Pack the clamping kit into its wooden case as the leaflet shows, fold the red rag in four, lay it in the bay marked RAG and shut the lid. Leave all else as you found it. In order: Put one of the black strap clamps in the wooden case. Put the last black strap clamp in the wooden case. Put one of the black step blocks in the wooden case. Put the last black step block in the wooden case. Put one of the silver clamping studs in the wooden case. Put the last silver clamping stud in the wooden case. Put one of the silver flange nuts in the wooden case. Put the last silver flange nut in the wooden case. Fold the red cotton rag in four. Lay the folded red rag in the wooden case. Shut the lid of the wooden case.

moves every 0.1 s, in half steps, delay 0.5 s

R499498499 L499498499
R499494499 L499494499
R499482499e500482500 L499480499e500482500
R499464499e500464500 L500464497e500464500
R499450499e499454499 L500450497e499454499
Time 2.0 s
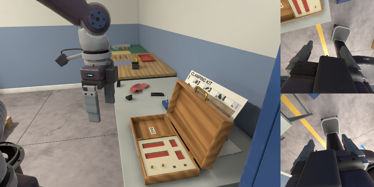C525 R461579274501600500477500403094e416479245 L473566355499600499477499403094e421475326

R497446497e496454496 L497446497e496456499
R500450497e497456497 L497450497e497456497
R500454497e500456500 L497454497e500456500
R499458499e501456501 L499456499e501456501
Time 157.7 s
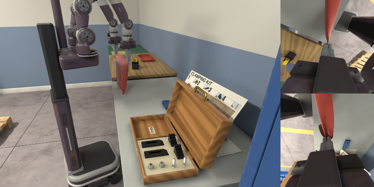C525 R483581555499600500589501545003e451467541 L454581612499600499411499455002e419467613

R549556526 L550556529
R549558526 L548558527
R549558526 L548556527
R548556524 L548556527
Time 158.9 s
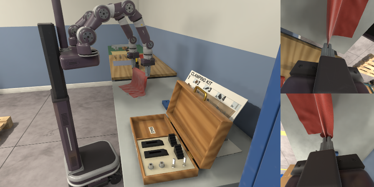C525 R516614572499600500589501545003e483501556 L488614629499600499411499455002e449502624

hold
hold
hold
hold
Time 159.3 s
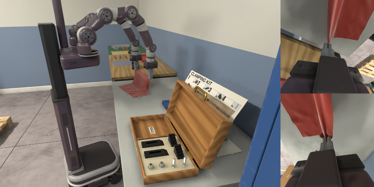C525 R519617573500600500589500545003e484503556 L490617631500600500411500455002e450504624

R499498499
hold
hold
hold
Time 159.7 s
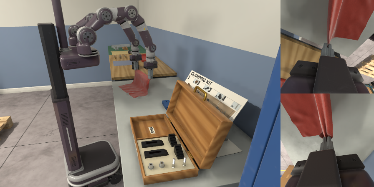C525 R519617573500600500589500545003e484503556 L491618631500600499411500455002e450504624

R472510486 L469510483
R448522472 L442522466
R436528464 L430528458
R439528463 L430528461
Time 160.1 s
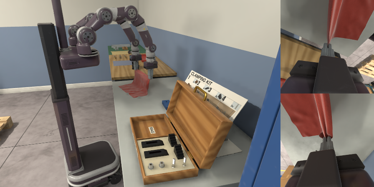C525 R520617573500600500589500545003e484504556 L491618631500600499411500455002e450504624

R443530467 L436532464500498500500
R450532471499498501500 L442534466
R455532475500494500500 L446534470499496501500
R455534475500492500500 L449534473499494501500
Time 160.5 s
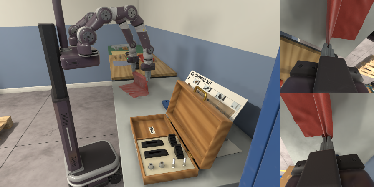C525 R512621569500600500589500545003e483503555 L482621625500600500411500455002e449503621

R456534477499494499500 L450534471500494500500
R458534475499494499500 L450536471500494500500
R459534477500494500500 L452536473500494500500
R461532478500494500500 L455534475500494500500
